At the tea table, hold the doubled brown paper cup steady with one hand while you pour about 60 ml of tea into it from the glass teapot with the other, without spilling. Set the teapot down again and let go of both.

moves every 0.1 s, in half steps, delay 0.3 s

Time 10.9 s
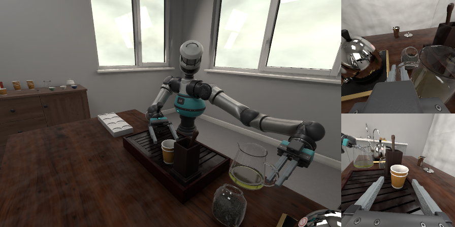C520 R499581394531522408405498467080e471594512 L573582339426544449443500582011e601569433

R490496506502486501500e456452501
R482496504504490499500e462452502
R475494502e468458504
R477494502502498499500e476468504
R481496501
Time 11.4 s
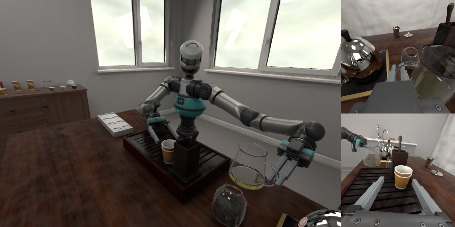C520 R499580395544523413411498454080e460583512 L573582339426544449443500582011e601569433

R492496500501500498500e494490500
hold
hold
R503506495 L497492503
R507512488 L494484507502502501500
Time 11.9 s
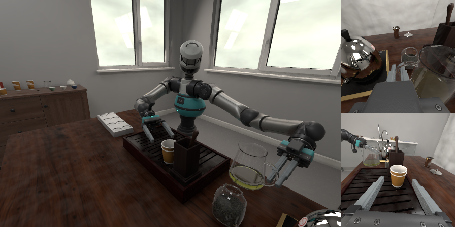C520 R495579395545524414412500453080e455576512 L573582339426544449443500582011e601569433

R515522473500504500500 L487472511502504501500
R520528462500506500500 L481458516501506502500
R523528459 L471446523501510502500
R521522460498502499500 L461434531500516500500
R519516461 L445426537500520500500
